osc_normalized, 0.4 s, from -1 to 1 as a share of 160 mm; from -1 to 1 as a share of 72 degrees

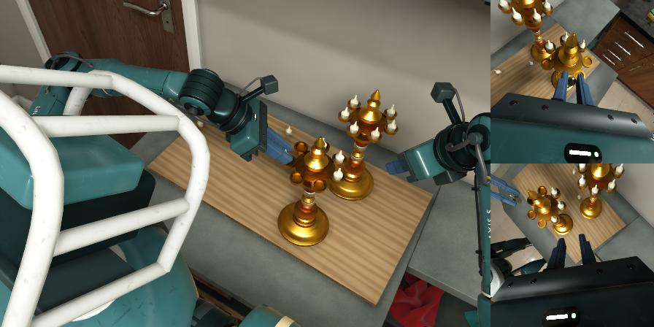R 489 -244 344, 26 46 -85, 87 -50 0, 26. L 446 -44 291, 36 -61 -71, -86 -51 0, 16. Base. Camera -52 -268 927, 53 33 -78, 53 -85 0

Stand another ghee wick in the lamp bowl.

[0.000, 0.000, 0.000, 0.000, 0.000, 0.000, 0.53, 0.013, -0.408, -0.027, 0.000, 0.000, 0.000, 0.87, 0.000, 0.000, 0.000]
